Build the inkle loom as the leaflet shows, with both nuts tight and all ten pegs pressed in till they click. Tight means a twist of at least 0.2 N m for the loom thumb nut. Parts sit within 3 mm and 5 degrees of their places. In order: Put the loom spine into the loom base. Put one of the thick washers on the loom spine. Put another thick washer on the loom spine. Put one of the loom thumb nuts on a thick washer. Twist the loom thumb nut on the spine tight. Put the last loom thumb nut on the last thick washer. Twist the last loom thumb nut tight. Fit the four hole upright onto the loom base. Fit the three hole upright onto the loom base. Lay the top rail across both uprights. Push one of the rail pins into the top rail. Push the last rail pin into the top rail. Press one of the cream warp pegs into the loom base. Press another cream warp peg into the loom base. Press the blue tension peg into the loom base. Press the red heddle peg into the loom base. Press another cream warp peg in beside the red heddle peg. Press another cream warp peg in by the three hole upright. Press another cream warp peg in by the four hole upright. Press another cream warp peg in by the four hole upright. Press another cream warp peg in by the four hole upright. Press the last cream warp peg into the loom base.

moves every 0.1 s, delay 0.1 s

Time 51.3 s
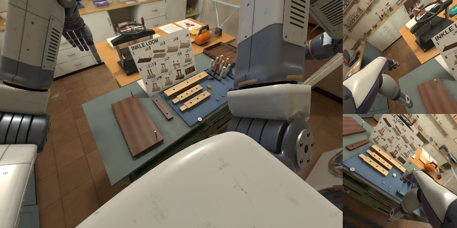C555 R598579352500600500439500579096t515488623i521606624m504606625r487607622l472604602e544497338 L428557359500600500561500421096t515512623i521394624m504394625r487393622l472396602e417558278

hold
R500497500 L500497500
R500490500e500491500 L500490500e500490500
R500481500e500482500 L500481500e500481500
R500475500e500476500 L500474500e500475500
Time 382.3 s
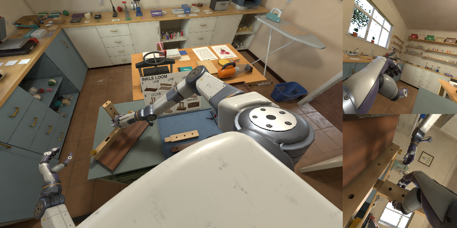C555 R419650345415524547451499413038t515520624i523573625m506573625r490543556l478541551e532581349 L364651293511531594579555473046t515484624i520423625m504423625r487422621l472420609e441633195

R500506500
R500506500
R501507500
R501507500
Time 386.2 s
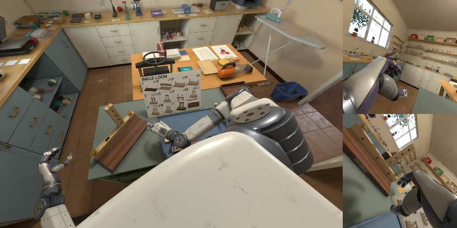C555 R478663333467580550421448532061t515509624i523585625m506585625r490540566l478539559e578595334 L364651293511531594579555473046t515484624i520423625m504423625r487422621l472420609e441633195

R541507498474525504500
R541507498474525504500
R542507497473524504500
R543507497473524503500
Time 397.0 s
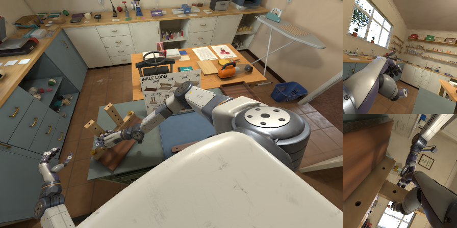C555 R405655318415523547452499412048t515514624i524578626m507578626r490543556l478542551e520594340 L364650293511531594579555473046t515484624i520423625m504423625r487422621l472420609e441633195

Rr500498506l501498505
R502500499t500501500r500500504l500500503
R507500496r500501504l500500503
R515499492r500500502
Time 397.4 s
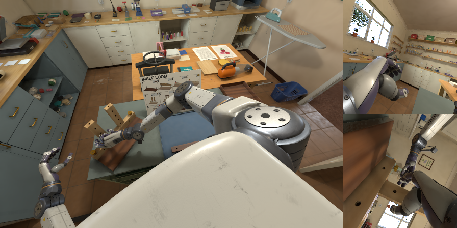C555 R405655318415523547452499412061t514508624i524585626m507585626r490540563l479539557e520594340 L364650293511531594579555473046t515484624i520423625m504423625r487422621l472420609e441633195

R522496488500501500500r500500502l500500502
R531496488496506500500l500500502
R539499490489513501500r500500501e534512499
R546503494483520503500e538516494
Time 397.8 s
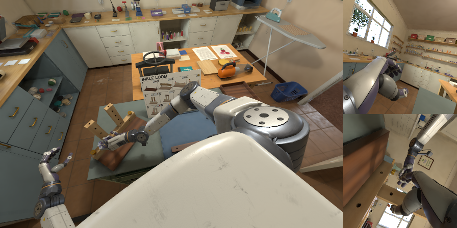C555 R413654314416524549449497414061t514509624i524585626m507585626r490541565l478539559e528595341 L364650293511531594579555473046t515484624i520423625m504423625r487422621l472420609e441633195

R550505497480524504500e541520490
R551506498478527503500e542521486
R552506499477528503500e540520483
R551507499477528504500e537518481
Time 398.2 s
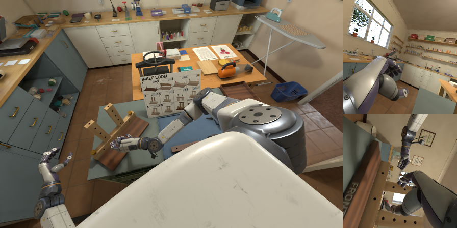C555 R431655313430535562429478433061t514509624i524585626m507585626r490541566l478539560e544602338 L364650293511531594579555473046t515484624i520423625m504423625r487422621l472420609e440633195

R550509499478528504500e534516480
R550508499478528503500e532514480
R550506499478528503500e531511481
R551506500477528503500e531508482
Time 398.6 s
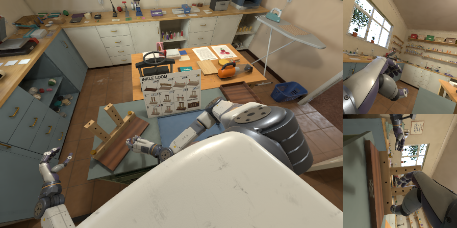C555 R455660313457557571411458480061t514509624i524585626m507584626r490541566l478539560e558609331 L364650293511531594579555473046t515484624i520423625m504423625r487422621l472420609e440633195

R552506501477528504500e531504483
R553507501478528504500e532500485
R553508501478528504500e531497486
R554508501478528503500e532493489
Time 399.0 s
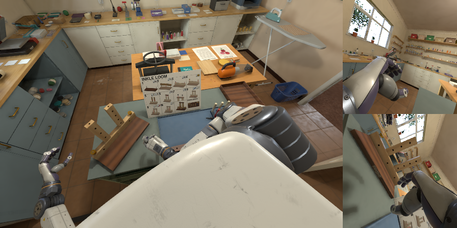C555 R477663313480577561415456528061t514509624i524585626m507584626r490541566l478539560e571610324 L364650293511531594579555473046t515484624i520423625m504423625r487422621l472420609e440633195

R554506501477528503500e533488491
R553506501477527503500e532484494
R553508500477528503500e531480496
R552509501478528503500e530476498
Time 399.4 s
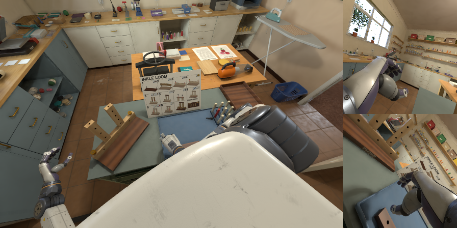C555 R499666313496593538436469570061t514509624i524585626m507584626r490541566l478539560e585605321 L364650293511531594579555473046t515484624i520423625m504423625r487422621l472420609e441633195

R552508503478528503500e530469501
R545506504480524503500
R536505503484518502500
R522503502490511501500
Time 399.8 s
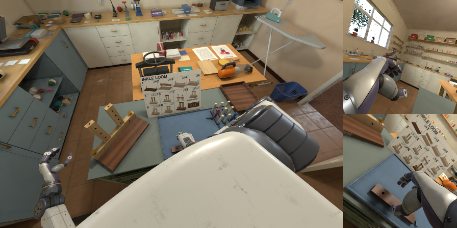C555 R520670312500600508468492594061t514509624i524585626m507584626r490541566l478539560e597594321 L364651293511531594579555473046t515484624i520423625m504423625r487422621l472420609e440633195

R510501501496505500500
hold
hold
hold
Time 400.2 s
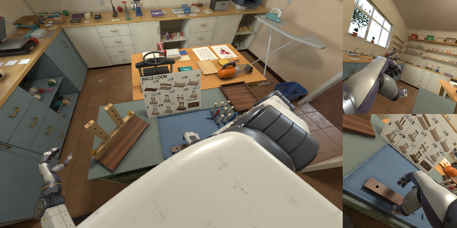C555 R525671312500600500478500598061t514509624i524585626m507584626r490541566l478539560e600589322 L364651293511531594579555473046t515484624i520423625m504423625r487422621l472420609e441633195

R500504501t501505500i500495500m500495500
R499509501
R499515501m500495500
R499518501t500504500i500496500m500496500
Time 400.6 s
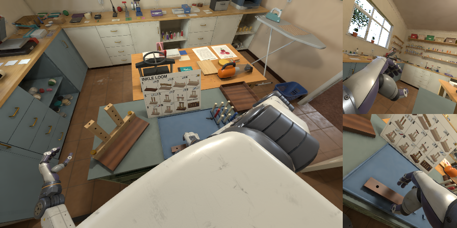C555 R525672313500600500478500597054t515512624i524581626m507581626r490541566l478539560e599590321 L364651293511531594579555473046t515484624i520423625m504423625r487422621l472420609e440633195

R500519501t500506499m500497499l501500499
R501517500t500503500m500499500l501500500
R501512499t500506499i500496499m500496499l500500499
R501508499t500499500i500500499m500500501l500500501
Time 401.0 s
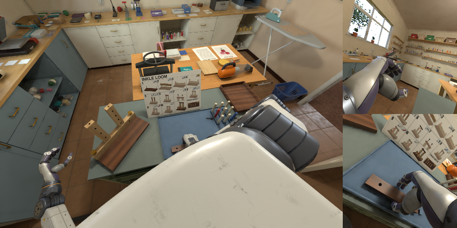C555 R525679313500600500478500597045t515517624i524578626m506577625r490541566l479539559e598593320 L364651293511531594579555473046t515484624i520423625m504423625r487422621l472420609e441633195

R500504500i500501500
Rm500502500
hold
hold
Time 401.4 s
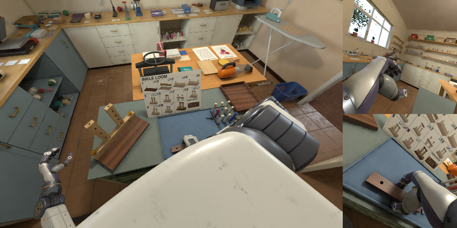C555 R525682313500600500478500597045t515517624i524578625m506577625r490541566l479539560e598594320 L364651293511531594579555473046t515484624i520423625m504423625r487422621l472420609e441633195

Rt500505500i500495500m500495500l500500499
R500500500m500495500
Ri500495500
Rt500504500i500495500m500495500
Ri500495500m500495500
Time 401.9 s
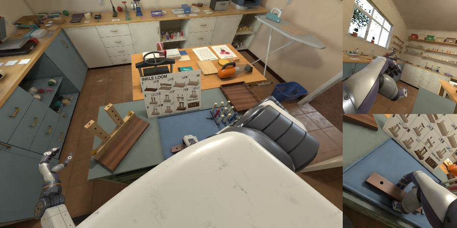C555 R525682313500600500478500597037t515521624i524573625m506573625r490541566l479539559e598594320 L364651293511531594579555473046t515484624i520423625m504423625r487422621l472420609e441633195

Rt500503500i500495500m500495500
Rt500499500i500495500m499500500
Rt500505499i500498499m500498499
Rt501517496i499493498m500492497r500500498l500500498
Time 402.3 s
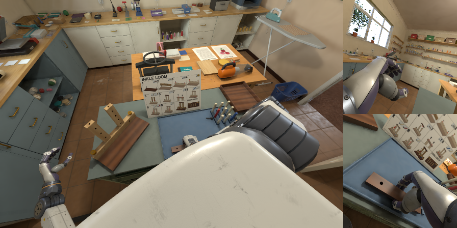C555 R525682313500600500478500597032t515522624i524569626m506569625r490541566l479539559e598594320 L364651293511531594579555473046t515484624i520423625m504423625r487422621l472420609e441633195

Rt502529491i498488496m500487495r500500497l501500497
Rt503530490i498486496m499486495
Rt503529490i498484495m499485494r500500497l501501497
Rr500500497
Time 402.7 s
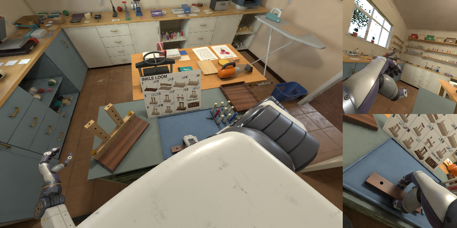C555 R525682313500600500478500597028t515525624i524568625m506568625r490540563l479539557e598594320 L364651293511531594579555473046t515484624i520423625m504423625r487422621l472420609e441633195

Rl500500498
Rt503529490r500500497l500500498
R500499500
R500496500r500501497l500501498
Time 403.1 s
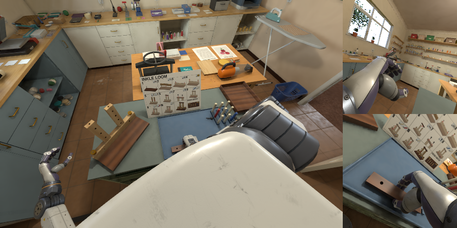C555 R525682313500600500478500597028t515525624i524568625m506568625r490540560l479540554e598594320 L364651293511531594579555473046t515484624i520423625m504423625r487422621l472420609e441633195

R500491500
R499485501
R494480502r500501498l500501499
R476478505e489506508
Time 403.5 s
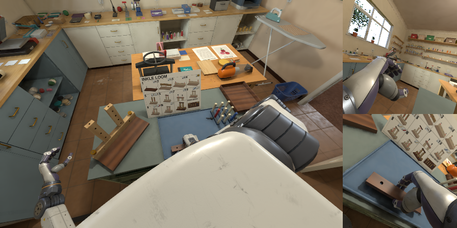C555 R525677313500600500478500597028t515525624i524568625m506568625r490541557l478541552e598593320 L364651293511531594579555473046t515484624i520423625m504423625r487422621l472420609e441633195

R456479509500499500500e475519510
R441479511499497499500r499501499l500501499
R437476512499494499500
R439472511498489499500
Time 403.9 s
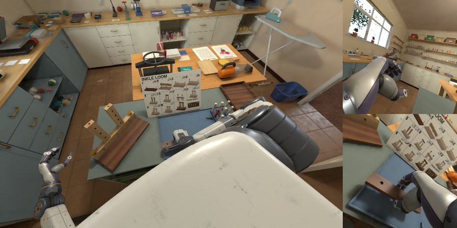C555 R507669316501600499475501597028t515525624i524568625m506568625r490542556l478542551e590598323 L364650293511531594579555473046t515484624i520423625m504423625r487422621l472420609e440633195

R443468510498485498500
R446465509497483498500e458503522
R445463508497483498500e455499523
R446462509497483498500e454496522
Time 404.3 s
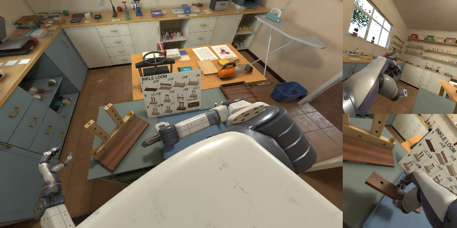C555 R487657320503600497459504591028t515525624i524568625m506568625r490543556l478542551e573604330 L364650293511531594579555473046t515484624i520423625m504423625r487422621l472420609e440633195

R445462509497483498500e452494520
R445463508497483498500e450492518
R444462506497483499500e447489516
R444463506497484499500e447486514
